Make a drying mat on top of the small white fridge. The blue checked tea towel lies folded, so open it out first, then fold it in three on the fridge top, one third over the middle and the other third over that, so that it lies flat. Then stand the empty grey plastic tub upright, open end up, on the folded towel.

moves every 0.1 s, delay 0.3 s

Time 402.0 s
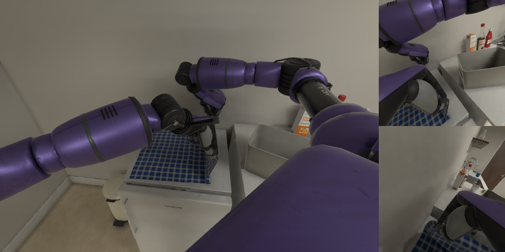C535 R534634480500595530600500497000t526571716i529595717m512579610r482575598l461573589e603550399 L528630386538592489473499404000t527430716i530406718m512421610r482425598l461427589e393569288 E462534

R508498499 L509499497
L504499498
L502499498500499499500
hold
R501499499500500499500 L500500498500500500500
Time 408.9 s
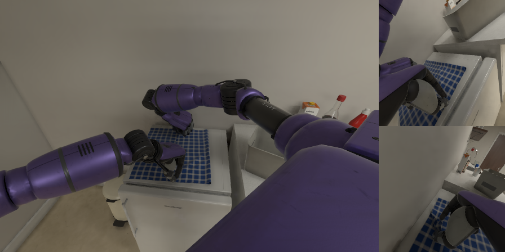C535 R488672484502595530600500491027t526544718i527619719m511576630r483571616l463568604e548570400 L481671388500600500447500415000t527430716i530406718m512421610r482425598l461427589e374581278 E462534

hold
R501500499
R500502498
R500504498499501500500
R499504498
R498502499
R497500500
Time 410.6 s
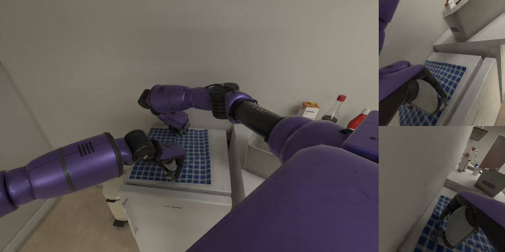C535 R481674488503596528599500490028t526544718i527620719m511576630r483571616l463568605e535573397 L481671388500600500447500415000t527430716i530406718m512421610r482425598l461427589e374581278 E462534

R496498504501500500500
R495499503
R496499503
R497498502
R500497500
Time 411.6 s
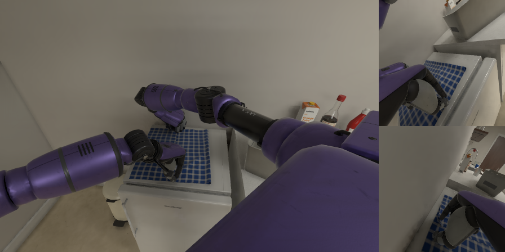C535 R476673493503596528600500490028t526544718i527620719m511576630r483571616l463568605e523574392 L481671388500600500447500415000t527430716i530406718m512421610r482425598l461427589e374581278 E462534

hold
hold
R500499497 L500500498
R499499497 L500501498t503473490
R498498496 L500502498t502481493i502518493m500501503r500501503l501501503
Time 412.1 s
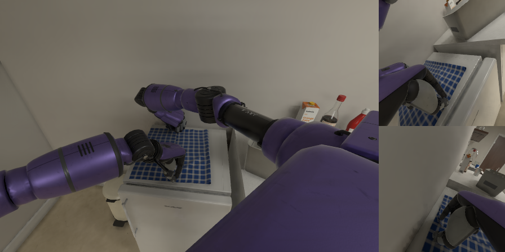C535 R476673493503596528600500490028t526544718i527620719m511576630r483571616l463568605e524574392 L482671388500600500447500415000t527430716i530406718m512421610r482425598l461427589e374581278 E462534

R500497497 L500501498t500496498i499503498m500501506r500501507l502503509
R501498496501499500500 L500501498t500514501i497486501m499502516r500504513l501502509
R501498496 Lt500516501i497484501m499502514r500502508l501503511
L500501498t500515502i498486502r500501504
R502497496 L501500497t500505501i499495501m500500504r500500504
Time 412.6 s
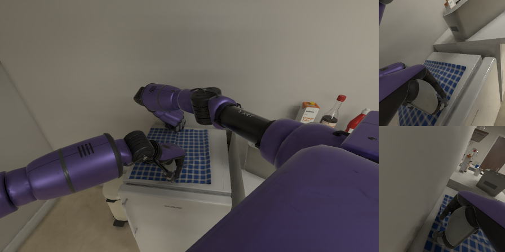C535 R474673494503596528600500490028t526544718i527620719m511576630r483571616l463568605e519575390 L481672387500600500447500415000t526432716i528403718m511423619r482427607l462430597e374582278 E462534

R504497495 Li500499500l501500502
L501499498t500499500m500500502r500501503
Lr500501502
hold
hold
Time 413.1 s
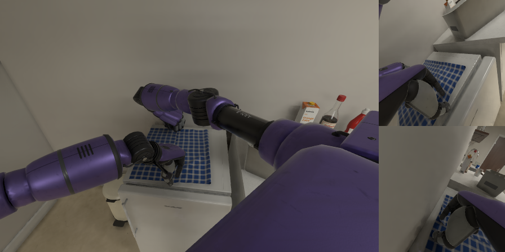C535 R474673495503596528600500491028t526544718i527620719m511576630r483571616l463568605e517575389 L481673387500600500447500415013t526446718i527391719m511424630r482429614l463432605e373582278 E462534

hold
R500498492 L499499496t500502500i499498500
R499498493501498501500 L496499492t500504500i499495500
R499496493501497501500 L493500489t500505500i499494500
R504492497502496500500t500499500i499501500 L491499487i499496500e489508491
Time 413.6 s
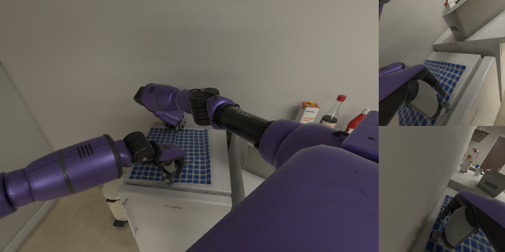C535 R474673496503596529600500490028t526544718i527620719m511576630r483571616l463568605e516575389 L480673387500600500447500415013t526446718i527391719m511424630r482429615l463432605e373582277 E462534

R502490499500494501500 L488496485499499500500t500506500i499494500
R497488497499491501500t500498500i499502500e494496498 L484492486499497500500t500503500i500496500
R494488495499489501500i500502500 L483490491499497500500t500506500i500493500
R494486497499489501500t500497500i500503500 L486489497498497500500t500503500i500496500
R495486498498489501500 L488488502498496501500t500505500i499495500
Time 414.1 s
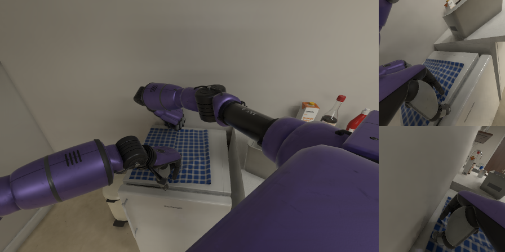C535 R473670496500595530600500500030t526543718i526621719m511577630r483571616l463568605e526571394 L474671381500600501449501414024t526454718i526383719m511423630r482429615l463432605e365583272 E462534

R494487497497488500500t501497500i500503500 L488488503498496501500
R492487495496487500500 L488487503499496501500t501504500i500496500
R490485494496486500500t500497500i499503500 L488487503499496501500t500504500i500497500
R490485493496485499500 L489487503499496501500i500497500
R491487492496485499500t500497500i500503500 L489487504500496500500t500503500i500497500
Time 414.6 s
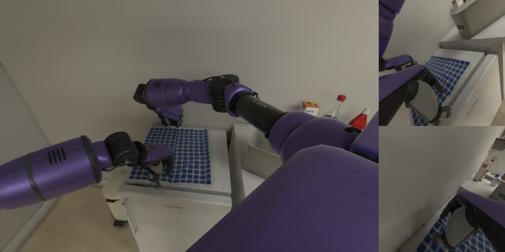C535 R469664495494596528598500520035t526539718i527624719m511577630r483571616l463568605e535565398 L468666381500600500455501411033t526459718i526377719m511423630r482429615l463432605e361580270 E462534

R490488493496485499500i500502500e493496498 L489488504500496500500
R488488493496485499500t500498500i500502500 L489489504500496501500t500503500i499497500
R487488494496485499500 L490489504500496501500
R488492495497485498500t500498500i500502500 L488492504500496501500t500502500i500498500
R487493496498485498500 L486493505500496500500
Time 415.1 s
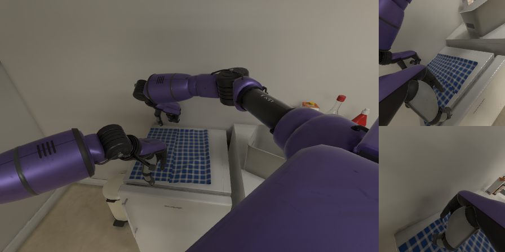C535 R463658491490598519588499548041t526535718i527628719m511576630r483571616l463568605e543560400 L461660383501600500462500408040t526464718i527372719m511424630r482429615l463432605e358576270 E462534

R487494497498485499500t500498500i500502500 L485493504500496500500t500502500i500498500
R487494497498486499500e487501497 L485494504500496500500
R488494497498486499500t500498500i500502500 L486494505500496501500t500502500i500498500
R487495498498486499500 L485496506499496501500
R486495500499486499500t500498500i500502500 L483495507500496500500t500502500i500498500
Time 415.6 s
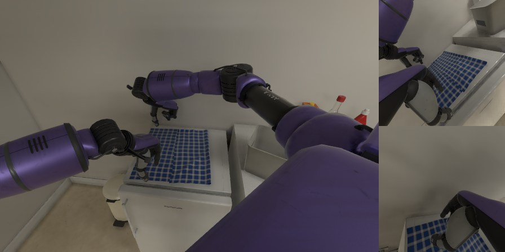C535 R455655489491599511571499571044t526533718i527631719m511576630r483571616l463568605e546556401 L454656387500600500469500405044t526467718i527369719m511424630r482429615l463432605e356573269 E462534

R486495499499486499500 L483496506500496500500
R486496497499486499500t500498500 L482496506500496501500t500502500i500498500
R486496498500486498500i500501500 L481496508500496501500
R486497499500486498500e481504496 L481497509501496500500t500502500
R485498499500486499500t500499500i500501500 L480497510501496500500
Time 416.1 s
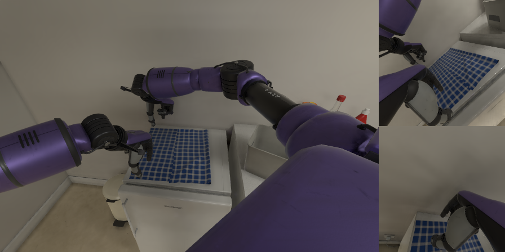C535 R447652489494600504547500588048t526531718i527633719m511576630r483571616l463568605e547553401 L444653391500600499477499403048t526469718i527366719m511424630r482429615l463432605e354571267 E462534

R485497499500486499500t500499500i500501500 L479498509500496501500i500499500
R487496500501488499500 L482496509500496501500
R489498501501490499500t500499500 L486498506501497500500
R491499500501492500500 L489499504501497500500
R494499499501494501500 L492500503
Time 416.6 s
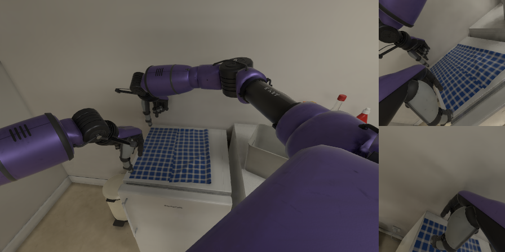C535 R439651489499600501522499598050t526529718i527635719m511576630r483571616l463568605e544551400 L433651396500600499484499401051t526471718i527365719m511424630r482429615l463432605e352569266 E462534

L498499501
R502499499
hold
hold
hold
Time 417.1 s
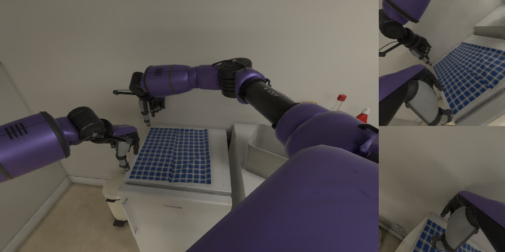C535 R436651489499600502513499599051t526529718i527635719m511576630r483571616l463568605e545551400 L429651398501600499487500401051t526471718i527365719m511424630r482429615l463432605e351569265 E462534

hold
hold
R501498498
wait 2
R500501498 L501501501500499500500
R498504497499499499500e477509493 L500503504
R497508496499498499500 L499507506500498501500
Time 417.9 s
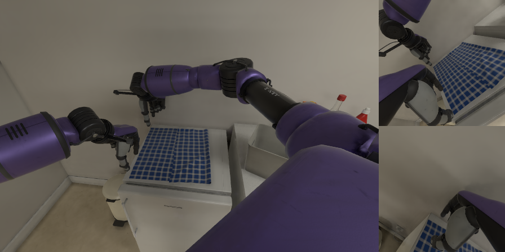C535 R436651489499600502513499599051t526529718i527635719m511576630r483571616l463568605e545551400 L429651398500600500487500401051t526471718i527365719m511424630r482429615l463432605e351569265 E462534

R496510497500498500500 L498508508501497501500
R497516495500498500500 L499514507500497500500
R496516497500498500500 L498514509501497500500
R496515497 L498514508501497501500
R497514497500499500500 L500514506
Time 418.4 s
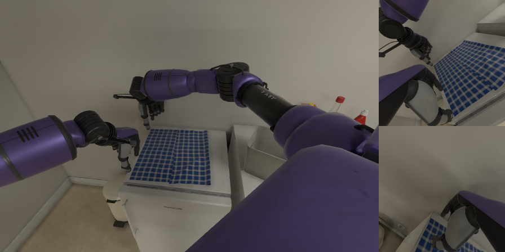C535 R434658488500600500510500600051t526529718i527635719m511576630r483571616l463568605e542556400 L428658402500600499491499400051t526471718i527365719m511424630r482429615l463432605e355572268 E462534

R498514497 L500515504
R500515497501499500500 L500515503502499500500
R500517497e479516494 L500516501
R500515497 L501515499501499500500
R501512498 L502515498
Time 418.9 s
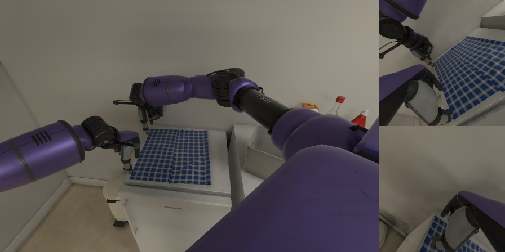C535 R432666488501600499508501600051t526529718i527635719m511576630r483571616l463568605e540560399 L427666406500600499494499400051t526471718i527365719m511424630r482429615l463432605e358575270 E462534

R501510499 L501511499
R501509499 L501509498
R500507498 L500507498
hold
hold
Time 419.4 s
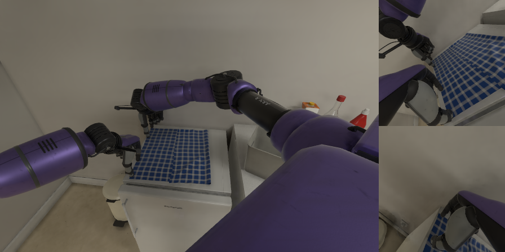C535 R432673487500600499507501600051t526529718i527635719m511576630r483571616l463568605e538563399 L427673406500600499495499400051t526471718i527365719m511424630r482429615l463432605e360580270 E462534

L501499499
hold
hold
R501501499 L501501499
R501502498 L501502499
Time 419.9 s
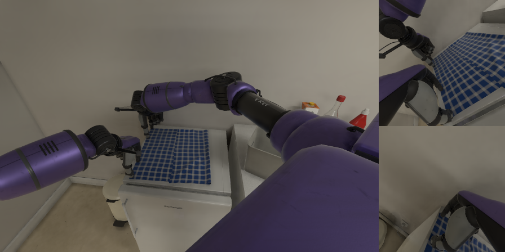C535 R432674487500600500507500600051t526529718i527635719m511576630r483571616l463568605e538563399 L427674406500600500495500400051t526471718i527365719m511424630r482429615l463432605e360581270 E462534

R501502498 L501503500
R501502499 L501503501
R501503499 L501502500
R501504499t500501500 L501503500
R502499498t500501500 L500499498
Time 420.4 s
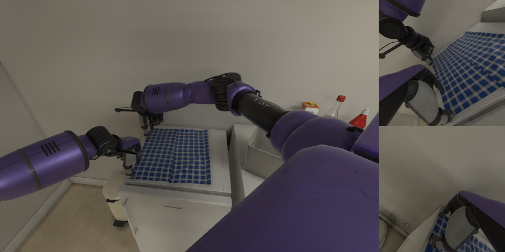C535 R432675487500600500507500600051t526528718i527635719m511576630r483571616l463568605e538564398 L427675407500600500495500400050t526471718i527365719m511424630r482429615l463432605e360581270 E462534

Ri499501500 Li499499500
R502499499
hold
hold
hold
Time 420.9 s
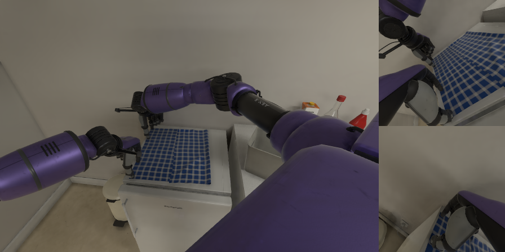C535 R432675487500600500507500600051t526529718i526635719m511576630r483571616l463568605e538564399 L427675407500600500495500400051t526472718i526365719m511424630r482429615l463432605e360581270 E462534

Ri501500500 L501500498i501500500
R501501499 L501501498
R501502499 L501502499
L501503499i500501500
hold
R501503499 Lt500499500
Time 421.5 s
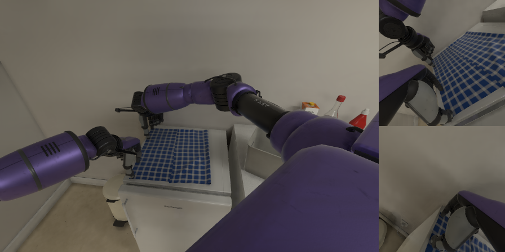C535 R432675487500600500507500600050t526529718i526635719m511576630r483571616l463568605e538564399 L427675407500600500495500400051t526471718i527365719m511424630r482429615l463432605e360581270 E462534

R501503498t500504500i500497500 Lt500496500i500503500m500500499l500500499
Rt501512499i501490499m500500496r500500496l500501496 L501504499t501487499i501511499m500500495r500500496l500499496
R501503497t502521497i502480497m500499494r500500495l501500495 L501504500t502477497i502521497m500501494r500500495l501499495
Rt502530494i503472495m500499494r500500495l501501495 L501503500t502470494i503529494m500500494r500500495l501499496
R501503499500500500500t502528495i502478496m500500494r500500495l501501496 Lt501478495i502525495m500500494r500499495l501499496
R501501498t501514498i501490499m500500494r500501495l501501496 L501502499t500491499i501512499m500500494r500499495l501499496
Rt500501501i499500501m500500497r500500497 L501500500t500501502i500500502m500500498r500500497
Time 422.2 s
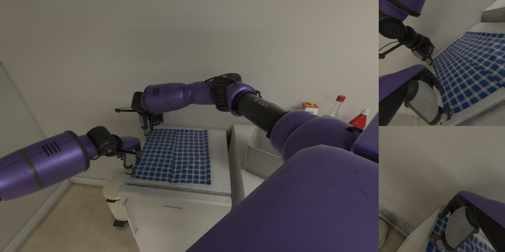C535 R432676487500600499507501600030t527541716i528619717m511576625r483571611l463568600e538565399 L427676408500600500495500400026t527453716i528379717m511424625r482430611l463431600e361581271 E462534

R501500497t499489503i498510503m500500504r500500503l501499502 L501500500t499511503i498490503m500500504r500501503l501501502
R501501498t498482504i497517504m500502507r500499508l501498505 Lt499518504i498483504m500500509r500499506l500501503
R501501497t499481504i498518504m500502507l501498505 L500502500t499519504i498482504m500500509r500499506l500501503
R501502497i498513503m500500504l500499503 L500503500t499513503i498488503m500500504r500500504l500501503
Rt500492501i498509502m500500503r500501502l499500502 L500504500t499510502i497490502m499499503r500500503l500500503
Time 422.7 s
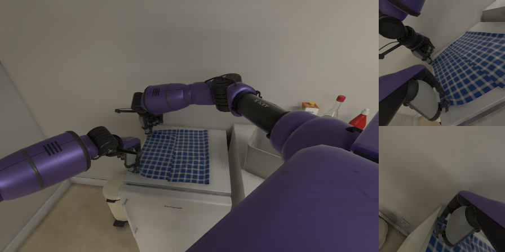C535 R432676486500600500507500600006t527559714i529606716m511576620r483571608l464569597e538565399 L427676408500600500495500400006t527442714i529393716m511424620r483430607l463430597e361582271 E462534

R502504498t500498501i498504502m500500503l499501502 L500504500t499507502i497493502r500501503l500500503
Ri498503501m500500503l500501502 L500504500i498495501l500500503
R502504498t501506499i500497499m500500501 L500504500t500497500i500501500
Rt502518497i502485497m500500496r500500496l500501497 L500504501t501489498i501509498m500500497r500499496l501500498
R502504498t502527494i503474494m500499494r500500495l501501495 L500504501t501482496i502516496m500501494r500500495l501499495
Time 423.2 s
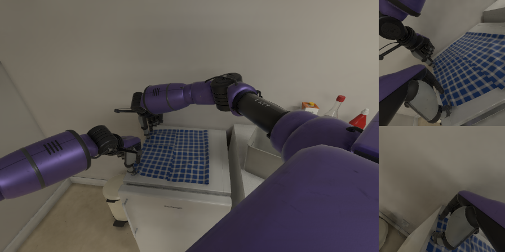C535 R431675486500600500507500600033t526540718i526621720m511577628r483570615l463568603e539564399 L427675409500600500495500400029t526457718i526380719m511424629r483429615l462431602e362581271 E462534

Rt502528492i504472492m500499494r500500495 Lt502476494i503523494r500500495
R501501496t502520494i503480494m500500494r499500495l501501496 L501502499t502477493i503523493m500500494r500500495l501499496
R501499497t501508498i501493498m500500494r499501495l501501496 L501500500t502484495i502516495m500500494r500499495l501499496
R501500498t500506499i500494499m500500495r500501495l501501496 L501500501t501490498i501509498m500500495r500499495l501499496
R501502498t500504500i500496500m500500495r500501495l500501496 L501501500t500492498i500507498m500500495r499499495l500499496
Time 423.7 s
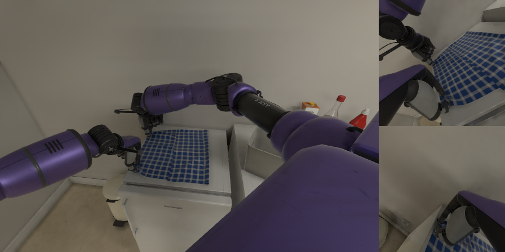C535 R432677485500600500507500600000t528567712i529597714m512576623r483571611l463569600e539565399 L427676409500600499495499400001t527438714i529396716m511425624r483430611l463431600e363581271 E462534

R500502497m500500495r500501495l500501496 L501502500t501490498i501509498m500500495r499499495l500499496
Rt500500501i500499501m500501495r500501495l500501496 L500503500t500494499i500507499m500499495r499499495l500499496
R501503497t499499501i499501501m500501496l500501497 L500503500t500495500i500505500m500499496l500499496
R501504497t499497502i499503502m499502497r499502497l500501498 L500504500t500497500i500503500m500498497r500498497l500499497
R501504497t500500501i500500501 L500504501t500497500i500502500m500498498
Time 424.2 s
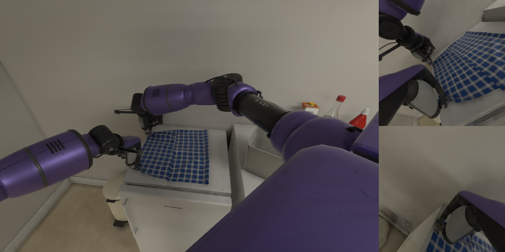C535 R432676484500600500507500600000t528570713i529595715m512576614r483572602l463572592e539565399 L427676411500600500495500400000t528430713i529404715m511424614r483429602l462428592e363582272 E462534

R501504497r499503498l500501499 Lt500499500i500500501r499497499
R501504497t500507498i501494498r500502499 L500504500t500494499i501504499
R501505496 L500504500r499498499
R501504496t501514496i502487495r500501500l501499501 L500504500t501486496i502511496r500499500l501500501
Rt502517495i503483494 L500503500t501485495i502513495
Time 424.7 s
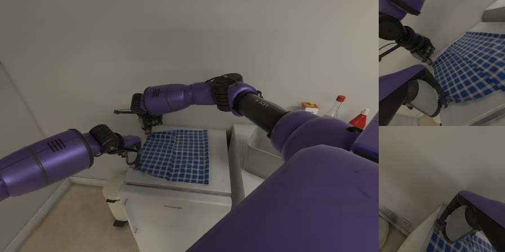C535 R431676484500600500508500600000t527569714i529596717m511578610r482574598l461573589e539565399 L427676411500600499495499400000t528432715i529405716m511422610r482426598l462427589e364581273 E462534

R502504497t502519494i503481493l501500500 L500503500t502480493i503519493
R501504496t502520493i504479492 L500503501t501479492i503520492
R501504496t502520492i504478491 Lt501478492i503521492r500500499
L500503500
R501503497t501520492 L500504500t502477492m500499500
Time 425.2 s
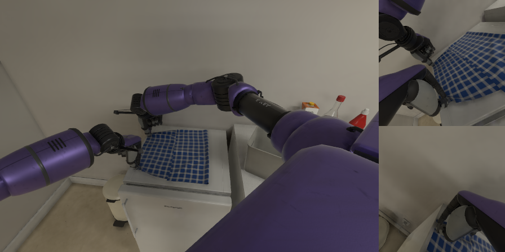C535 R431676483500600500507500600000t528572714i529595717m511578610r483575598l462573590e540565399 L427676412500600499495499400000t528430715i529405717m511422610r482425599l462427589e364581273 E462534

R501503496i502479492 L500504500i504522491
R502503497 L500503500t502476491
hold
R502504498t503520493i503481492
hold
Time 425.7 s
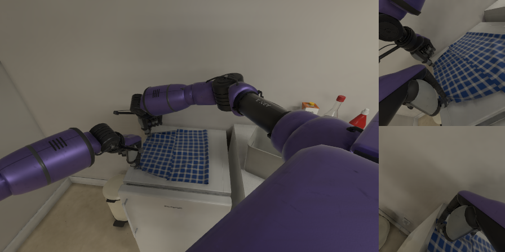C535 R431676482500600500507500600000t527574714i530591716m511578610r483575598l462573589e540565399 L427676413500600499495499400000t527430715i529405717m512421609r483425598l462427589e365581273 E462534

Ri504480492
hold
Rt503521492
hold
Ri502479491
R501503498 L501502499
R502501498 L501500499
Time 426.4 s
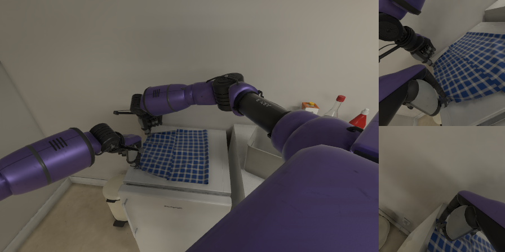C535 R431676482500600500507500600000t527574715i531591717m511578610r483575598l462573589e540565399 L427676413500600500495500400000t528430715i529405717m512421609r483425598l462427589e365581273 E462534

R502498499 L501497498
R502494500 L501493497
R501490501 L501489497501500500500
R501487501 L501488496
R501488502i504479491 L501489494
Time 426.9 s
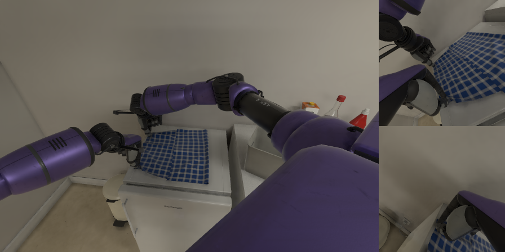C535 R432675482500600500507500600000t526574715i529591717m511578610r483575598l462573589e541564399 L428675412500600500495500400000t528430715i529405717m512421609r483425598l462427589e365580273 E462534

R501499498t500494503i499506503m500498520r500495517l501495515 L500499499500500500500
Rt500496503i499505503 L501503501
R501504497t500498502i499502502
Rt500503501i500497501
Rt500501500i500498500
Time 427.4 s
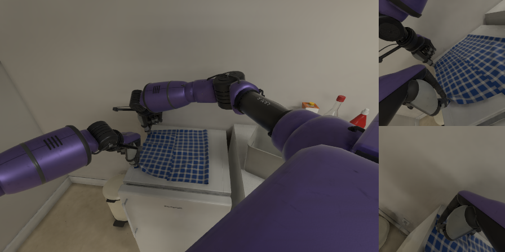C535 R431672482500600499507501600000t526571716i529593718m511576623r483571609l462569599e541563400 L427672412500600501495501400000t528430715i529405717m512421609r483425598l462427589e363579272 E462534

Rt502514496i503485495m500500497r500501497l501501497
Rt503527490i505474489m500499494r500500495l501501495
R501500500t504532488i506469487r500500495 L500500498
R501497501m500500494r500500495l501501496 L501498495
R501495503t504531488m500500494r500501495l501501496 L501497493
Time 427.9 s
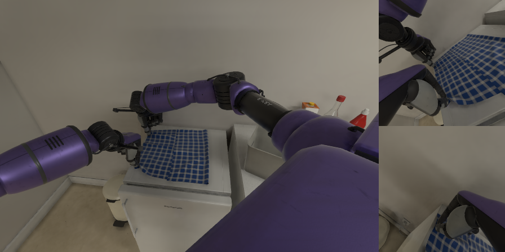C535 R432673482500600499507501600000t526572717i530592719m511576626r483571612l463569601e541563399 L428672412500600501495501400000t528430715i529405717m512421609r483425598l462427589e363579272 E462534

R501495504m500500495r500501495l501501496 L501497493
R502497504m500500495r500501495l500501496 L501498494
R502497504m500500495r499501495l500501496 L501498494
R502496504m500500495r499501495l500501496 L500497493
R501496504m500501496r499502496l500501497 L500497493
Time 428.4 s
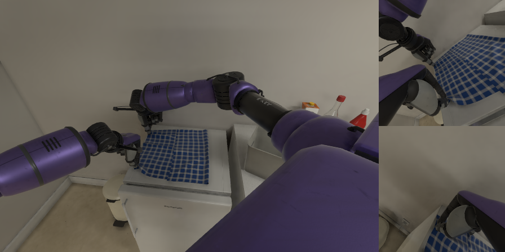C535 R432672484500600499507501600000t526573717i529592720m511576617r483571604l463571594e540563399 L428671410500600502495502400000t528430715i529405717m512421609r483425598l462427589e361579271 E462534

R501496503m500502497l500501498 L500497494
R501496503m500502497r500503498 L501498494
R501496503m500502498l500501499 L501497493
R501495503501500501500 L501496493
R501496503 L500496493
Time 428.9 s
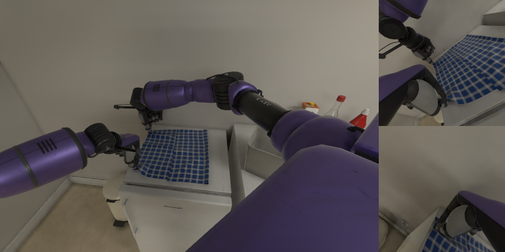C535 R432670487500600499507501600000t526573717i529592720m511578611r482574599l462573590e540563399 L427670407500600501495501400000t528430715i529405717m512421609r483425598l462427589e359578269 E462534

R502496504 L501497493
R502497504 L501498493
R502496503 L501498494
R502495503 L501497493
R501495504 L502496493
